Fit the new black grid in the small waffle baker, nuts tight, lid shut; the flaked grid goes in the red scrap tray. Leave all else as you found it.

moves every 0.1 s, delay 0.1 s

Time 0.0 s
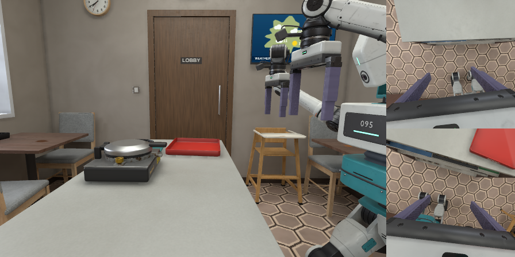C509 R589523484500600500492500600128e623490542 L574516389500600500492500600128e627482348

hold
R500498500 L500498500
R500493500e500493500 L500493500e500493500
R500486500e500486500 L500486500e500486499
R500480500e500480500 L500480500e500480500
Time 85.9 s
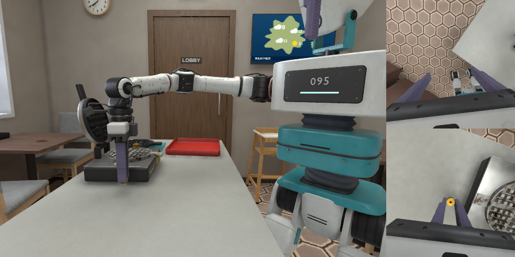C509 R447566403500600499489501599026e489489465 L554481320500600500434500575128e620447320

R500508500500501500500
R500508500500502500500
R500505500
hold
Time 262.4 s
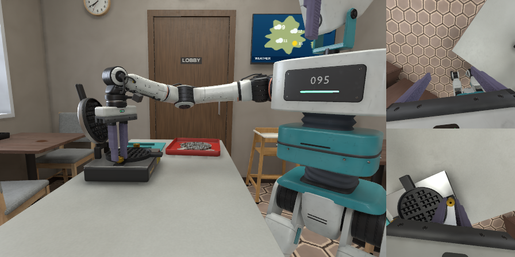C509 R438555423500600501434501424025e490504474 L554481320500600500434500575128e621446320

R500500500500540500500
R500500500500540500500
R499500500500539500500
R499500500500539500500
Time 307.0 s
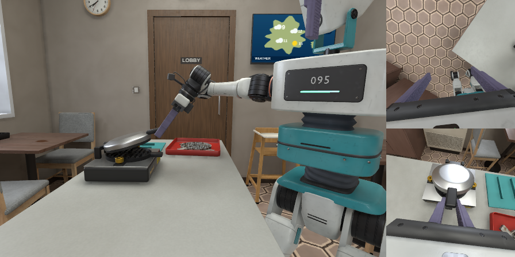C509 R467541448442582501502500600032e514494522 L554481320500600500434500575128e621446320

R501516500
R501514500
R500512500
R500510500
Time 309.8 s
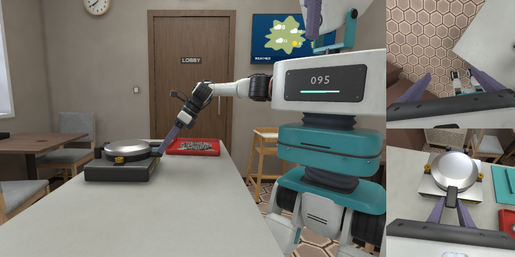C509 R468555448443582501502500600060e514495522 L554481320500600500434500575128e621446320

hold
R502496500500500498500
R504490500500500496500
R506485500500500495500
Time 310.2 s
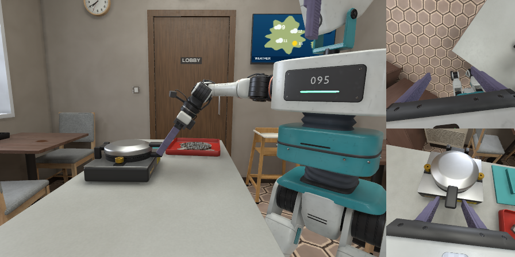C509 R469553448444583501502500600070e514495522 L554481320500600500434500575128e621446320

R507484500500500494500
R509482500500500492530
R513475500500500488500
R517470500500500485500
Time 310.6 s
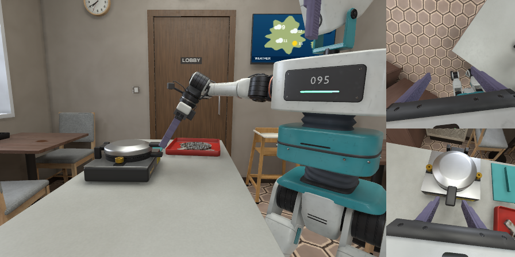C509 R472546448454589500502501600070e514494522 L554481320500600500434500575128e621446320

R518469500500500484500
R517471498500500485540
R516476498500500487540
R515479498501500489520
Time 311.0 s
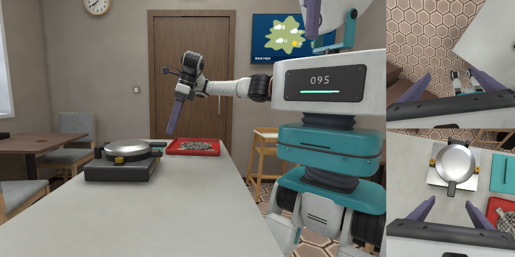C509 R480532448475597499502501600119e510491518 L554481320500600500434500575128e621446320

R515480498501500489500
R516481498500500489500e495490492
R516482499500500489500e497488494
R512485500500500492500e497492495
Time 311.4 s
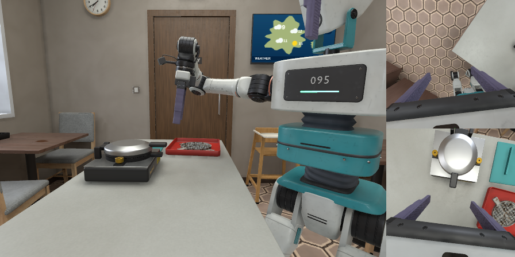C509 R487524447491600499501501600128e507487514 L554481320500600500434500575128e621446320

R505493500e498498497
hold
R500501500
hold
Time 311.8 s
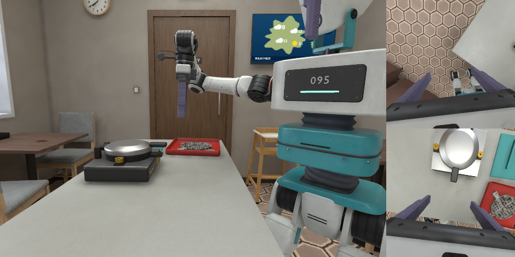C509 R489521447496600499501501600128e506486513 L554481320500600500434500575128e621446320

hold
hold
hold
hold
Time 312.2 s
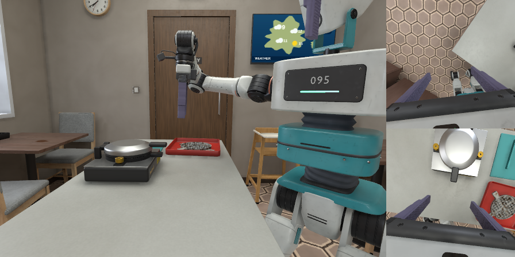C509 R489521447496600499501501600128e506486513 L554481320500600500434500575128e621446320

hold
hold
hold
hold
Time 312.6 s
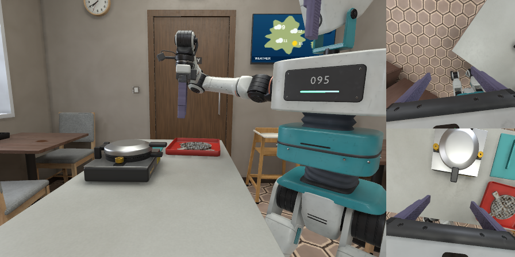C509 R489521447496600499501501600128e506486513 L554481320500600500434500575128e621446320

done
